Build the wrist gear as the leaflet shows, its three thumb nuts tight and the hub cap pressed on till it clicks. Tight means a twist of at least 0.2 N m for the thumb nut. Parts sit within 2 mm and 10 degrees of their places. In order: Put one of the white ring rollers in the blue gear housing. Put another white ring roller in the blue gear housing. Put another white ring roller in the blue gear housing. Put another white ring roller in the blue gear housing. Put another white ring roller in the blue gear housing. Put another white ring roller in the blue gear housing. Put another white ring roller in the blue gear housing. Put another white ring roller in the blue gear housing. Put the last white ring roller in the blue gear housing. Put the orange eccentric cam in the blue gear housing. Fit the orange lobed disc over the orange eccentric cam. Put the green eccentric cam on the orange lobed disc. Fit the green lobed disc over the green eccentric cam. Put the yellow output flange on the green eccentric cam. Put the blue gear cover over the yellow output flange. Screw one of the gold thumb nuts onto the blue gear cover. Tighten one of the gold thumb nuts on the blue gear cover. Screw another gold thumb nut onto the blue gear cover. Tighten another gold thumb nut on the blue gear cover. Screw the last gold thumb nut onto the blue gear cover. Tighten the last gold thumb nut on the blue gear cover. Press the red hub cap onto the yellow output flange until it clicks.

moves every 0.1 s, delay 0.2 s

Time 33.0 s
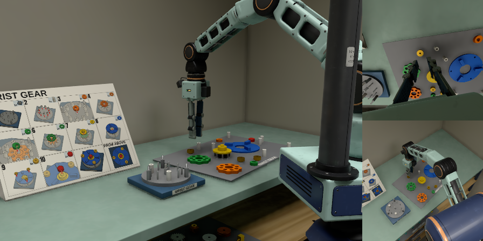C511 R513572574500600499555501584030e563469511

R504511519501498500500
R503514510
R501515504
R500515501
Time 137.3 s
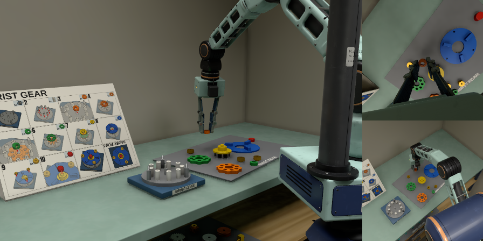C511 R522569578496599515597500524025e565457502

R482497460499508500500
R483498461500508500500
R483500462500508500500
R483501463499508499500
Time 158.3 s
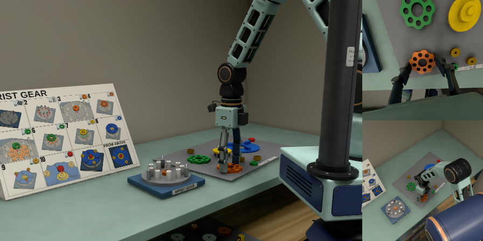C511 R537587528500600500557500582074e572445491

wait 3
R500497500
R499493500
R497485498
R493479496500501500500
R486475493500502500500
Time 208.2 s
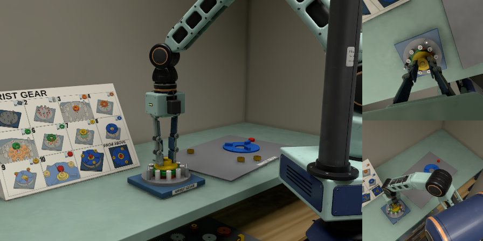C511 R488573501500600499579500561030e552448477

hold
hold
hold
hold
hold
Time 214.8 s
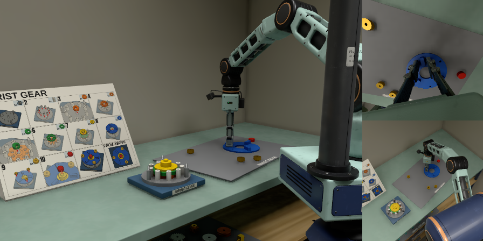C511 R546585594500600500518500598026e581477523

hold
hold
hold
hold
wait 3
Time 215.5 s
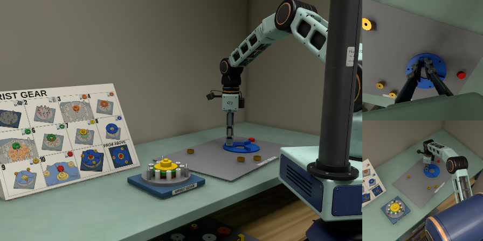C511 R546585594500600500518500598012e581477523

hold
hold
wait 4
R500497500
R500493500
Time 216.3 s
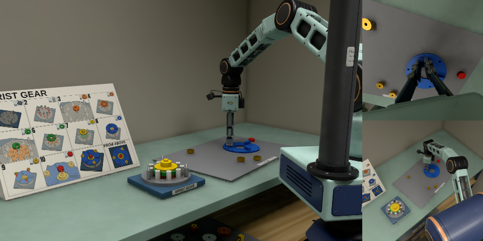C511 R546585594500600500518500598011e581477523

R500487500
R500482500
R499479497
R496478493
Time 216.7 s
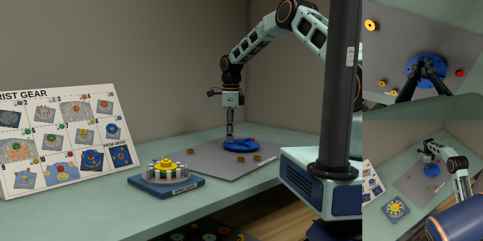C511 R546581594500600500518500598011e581475522

R490480486
R485482479499501500500
R480483471499502499500
R476484468500502499500
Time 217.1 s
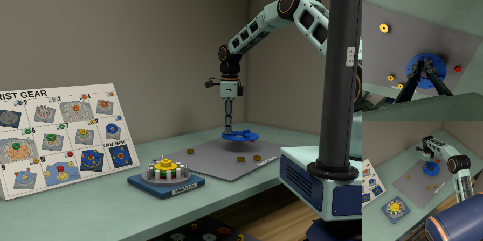C511 R543572589500600500518500598011e581469518

R475487468500502500500
R475491469
R475495470499501500500
R474498469
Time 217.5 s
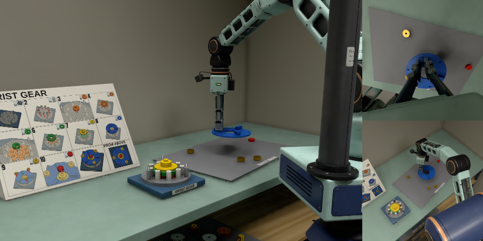C511 R532566576500600500521500598011e577460510

R474498468499501500500
R475498466500502500500
R477499466
R478500466499501500500
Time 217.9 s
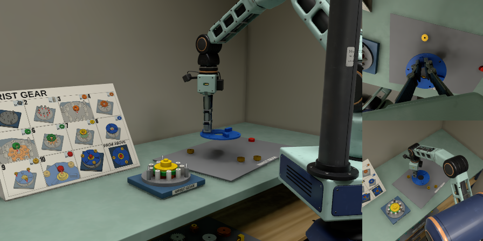C511 R521565562500600500523500597011e573455504

R477500466499501500500
R477500468
R476500469500501500500
R475500468499502500500
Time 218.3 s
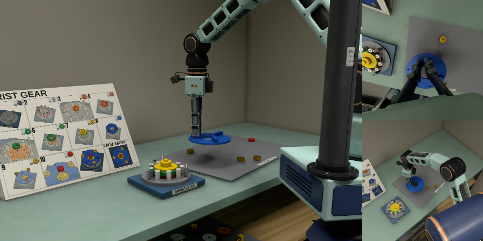C511 R511565547500600500525500597011e568451497

R475499468499502500500
R475498467
R476498468500501500500
R476499468
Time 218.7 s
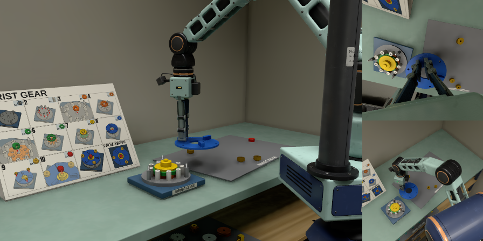C511 R499565533500600499527501596011e563450492

R476500469500501500500
R474500468500502500500
R474500469
R476500470500501500500
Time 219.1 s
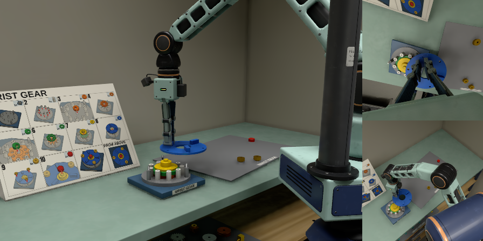C511 R489565518500600500529500596011e557449486

R481502476
R486505483499501501500
R492507490
R497507496500500500500
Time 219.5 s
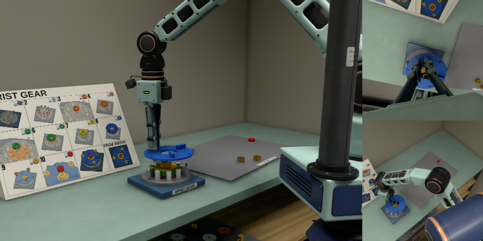C511 R478566506500600500531500595011e550451482

R500506499
R501504500
hold
hold
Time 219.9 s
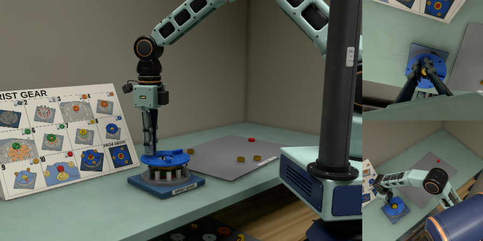C511 R477568505500600500531500595011e549452482

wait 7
R501500499
R501501499
R501501500
R500502500
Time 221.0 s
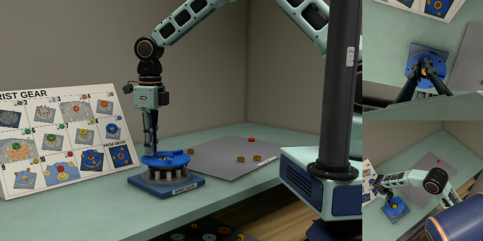C511 R478569505500600500531500595011e549452482

R500503500
R500503500
R500503500
hold
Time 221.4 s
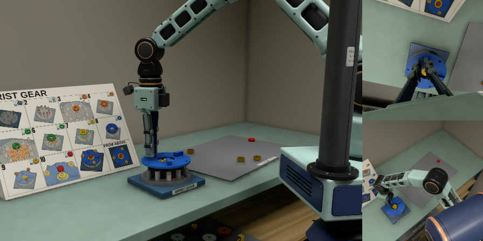C511 R478570505500600500531500595011e549453482

hold
hold
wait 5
R500502500
R500504500
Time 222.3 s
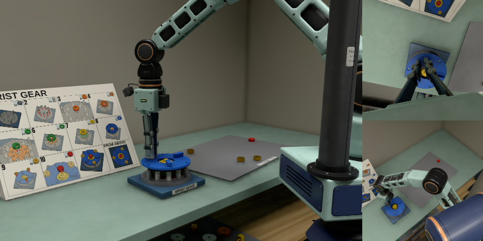C511 R478570505500600500531500595011e548453482

R501505500
R501505500
R500504500
R500504500
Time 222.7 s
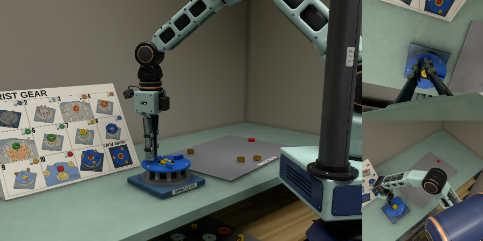C511 R478572505500600500531500595011e548454482

hold
R500504500
hold
hold
hold
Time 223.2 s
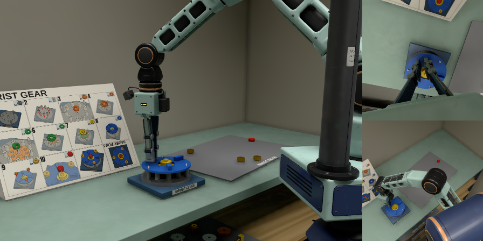C511 R478573505500600500531500595011e547454483

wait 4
R500502500
R500500500
hold
hold
R500500500500500500514
R500500500500500500509
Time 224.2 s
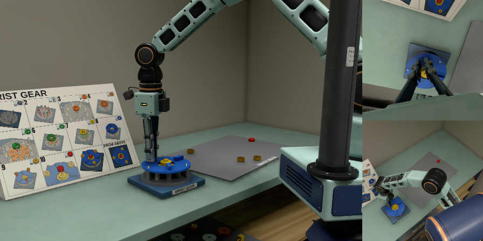C511 R478573505500600500531500595011e548454482

hold
hold
R500499500
R500497500
R500494500
